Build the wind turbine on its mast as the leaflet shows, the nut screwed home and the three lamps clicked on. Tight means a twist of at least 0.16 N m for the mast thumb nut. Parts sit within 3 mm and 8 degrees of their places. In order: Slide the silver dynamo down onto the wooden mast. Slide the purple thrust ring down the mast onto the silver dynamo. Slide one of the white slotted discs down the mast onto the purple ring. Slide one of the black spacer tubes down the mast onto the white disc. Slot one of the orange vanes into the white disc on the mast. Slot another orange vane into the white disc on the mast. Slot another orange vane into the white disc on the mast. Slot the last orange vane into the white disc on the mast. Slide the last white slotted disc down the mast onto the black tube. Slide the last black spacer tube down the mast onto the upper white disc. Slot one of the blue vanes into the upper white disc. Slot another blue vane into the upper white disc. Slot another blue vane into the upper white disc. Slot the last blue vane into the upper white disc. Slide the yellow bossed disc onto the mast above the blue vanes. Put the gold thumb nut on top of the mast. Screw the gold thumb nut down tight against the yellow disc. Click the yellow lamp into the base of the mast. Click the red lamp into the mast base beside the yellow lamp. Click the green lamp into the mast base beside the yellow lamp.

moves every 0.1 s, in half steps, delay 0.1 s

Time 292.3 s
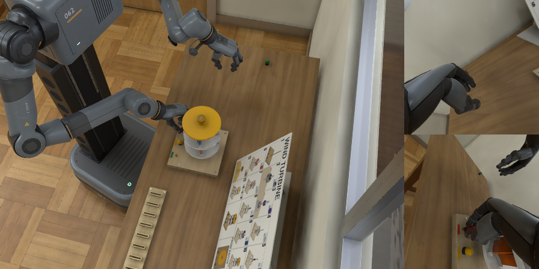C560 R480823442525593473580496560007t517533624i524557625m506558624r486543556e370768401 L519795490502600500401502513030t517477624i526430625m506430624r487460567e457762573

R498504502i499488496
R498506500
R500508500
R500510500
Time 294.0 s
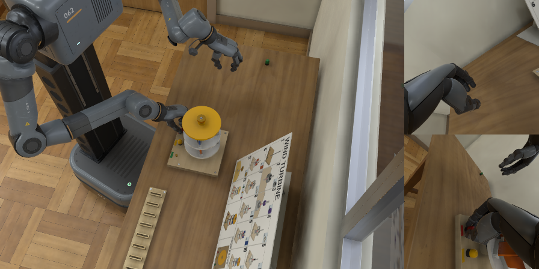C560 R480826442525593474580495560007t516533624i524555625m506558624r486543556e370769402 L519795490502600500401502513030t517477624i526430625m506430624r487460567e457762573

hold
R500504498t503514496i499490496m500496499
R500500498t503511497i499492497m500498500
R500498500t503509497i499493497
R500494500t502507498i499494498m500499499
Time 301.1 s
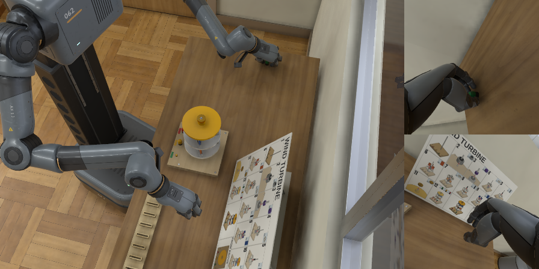C560 R486796357503600500591497459023t516527624i525567624m506566625r487540567e374757385 L562828521510591540403500524018t517470624i525435625m506435625r487460567e473758567

Li499507500m500505500
Lt500495500i499507500m500506500
Lt500495500i499508500m500506500
Lt500499499i500504499m500501499
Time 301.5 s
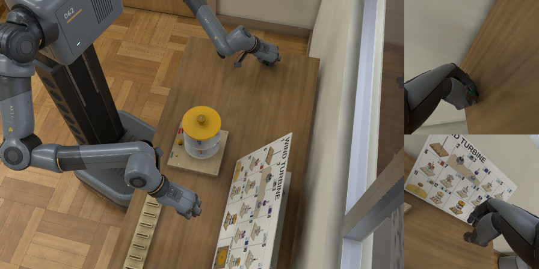C560 R486796357503600500591497459023t516527624i525567624m506566625r487540567e374757385 L562828521510591540403501524010t517466624i525441626m506440626r487460567e473758567

Lt501493497i500505497m500503497r500500499
Lt501486495i499507497m500506497r500500497
Lt502482494i499508497m500507497
Lt502484495r500500497
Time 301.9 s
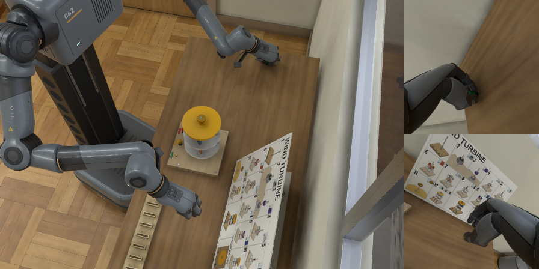C560 R486796357503600500591497459023t516527624i525567624m506566625r487540567e374757385 L562828522510591540403500524008t517465623i524442625m506440625r487460564e473758567

L500498500i499509497m500507497r500500497
L498482500r500500497
L491466496500504500500t501487496i499507497m500506497r500500497
L464460485500512500500t501489497i500506498m500505498r500500497
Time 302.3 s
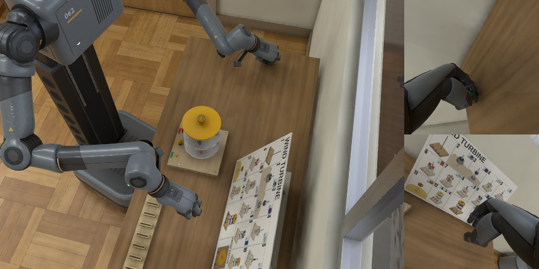C560 R486796357503600500591497459023t516527624i525567624m506566625r487540567e374757385 L561825521510591540403500525007t517465623i524442625m506440624r487460560e472757569

L437464471500522500500e477478541
L415470464500530500500t502488496r500499498e470476547
L403474460500534500500t502487495i499507497m500506497e466474547
L396478459500536500500t502485495i499508497m500507497r500499499e466474545
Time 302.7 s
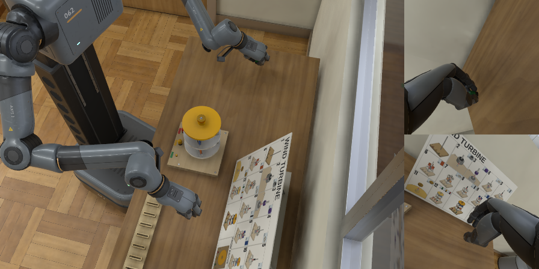C560 R486796357503600500591497459023t516527624i525567624m506566625r487540567e374757385 L545818514519591537410501544007t517465623i524442625m506440624r487459558e466752579

L398478457500536500500t502485495i499509497r500499499e469474539
L399480454500536500500r500499499e475478529
L401478450500536500500r500499499e480482524
L400480446498534500500e483490516
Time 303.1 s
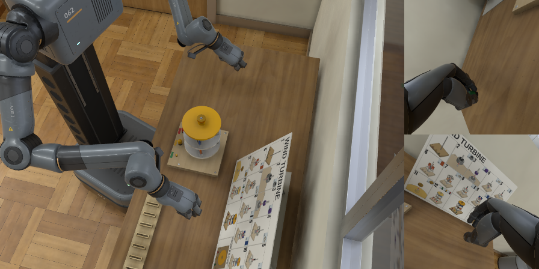C560 R486796357503600500591497459023t516527624i525567624m506566625r487540567e374757385 L524813504528591530425501566007t517465623i524442625m506440624r486458557e461747585

L403482441498532500500
L406484435500532502500
L409488430500530502500
L414492427500528500500
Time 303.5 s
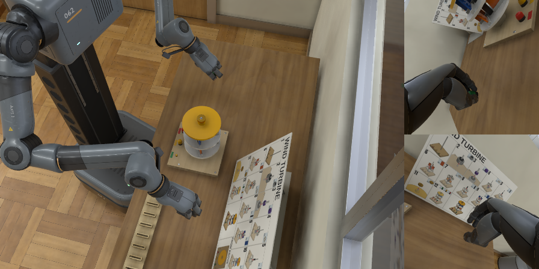C560 R486796357503600500591497459023t516527624i525567624m506566625r487540567e374757385 L504810490534591523443501582007t517465623i524442625m506440624r486457556e458750585

L416496425500528500500e500536467
L418500422498526500500t501489497i500506498m500505498e501540461
L417502420498524500500e497546452
L422504415498524502500t502487496i499507498m500506498
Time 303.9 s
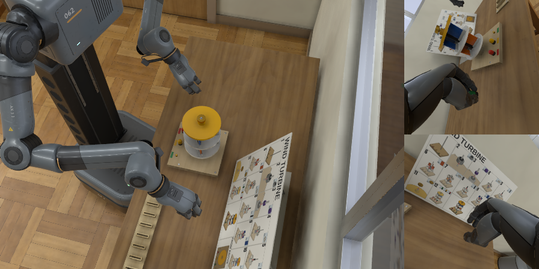C560 R486796357503600500591497459023t516527624i525567624m506566625r487540567e374757385 L486809473539591515459502591007t517465623i524442625m506440624r486457556e457759576

L428506412500522502500t502488496i500506498m500505498
L437510404500520500500t502487496i499507498m500506498
L448512398498516500500t501488497i500506498
L461516394498512502500e504540404
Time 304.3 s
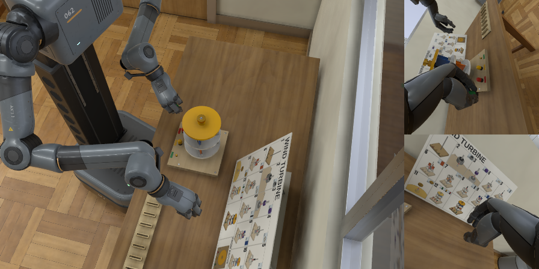C560 R486796357503600500591497459023t516527624i525567624m506566625r487540567e374757385 L472811453541591509473502596007t517465624i524442625m506440625r486457556e455770559

L471520392498510502500t501487495i499507497m500506497e506532397
L481524392500508500500t502485495i499508497m500507497
L490524396500506500500t502485494
L505524409498504502500
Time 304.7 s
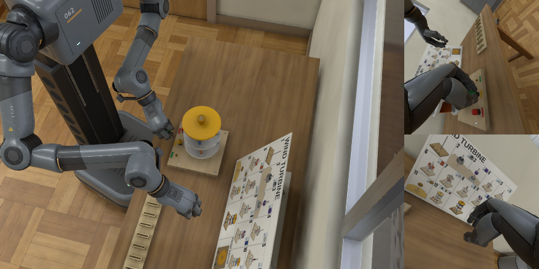C560 R486796357503600500591497459023t516527624i525567624m506566625r487540567e374757385 L467816429541591508479501598007t517465623i524442625m506440625r486457556e456776537

L521524431
L531520459
L533512483498500500500
L524506497t501487496i499507498m500506497
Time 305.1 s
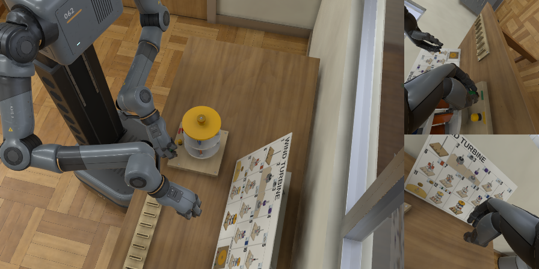C560 R486796357503600500591497459023t516527624i525567624m506566625r487540567e374757385 L472820419541591507480502598007t517465623i524442625m506440625r486457556e458776527

Lt501490497i500506498m500505498
L502500502
hold
hold
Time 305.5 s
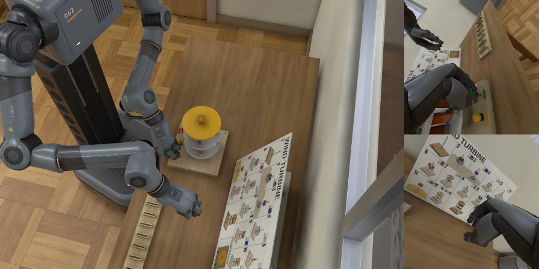C560 R486796357503600500591497459023t516527624i525567624m506566625r487540567e374757385 L474820419541591506480502598007t517465623i524442625m506440625r486457556e458775527

L502504500498500502500
L502506500496500503500
L502506502496500503500
L500506500
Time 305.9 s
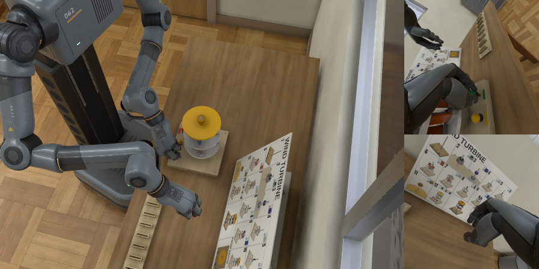C560 R486796357503600500591497459023t516527624i525567624m506566625r487540567e374757385 L474821419539592505480503598007t517465623i524442625m506440625r486457556e458775528

L500508500
L500508500
L500508500
L500508500
